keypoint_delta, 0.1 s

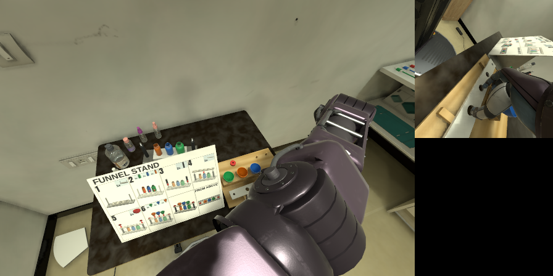R 253 703 291, -8 97 21, -94 0 -34, 31, tips 13 9 104, 13 69 105, 5 37 62, -8 34 55, -18 33 49. Base. Head -42 52. Camera 744, 0 79 61, 100 0 0

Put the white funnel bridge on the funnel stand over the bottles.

R500500500496500498505500502t500504500i500493499m500500499r500500500l500500500 B500500500 E500500
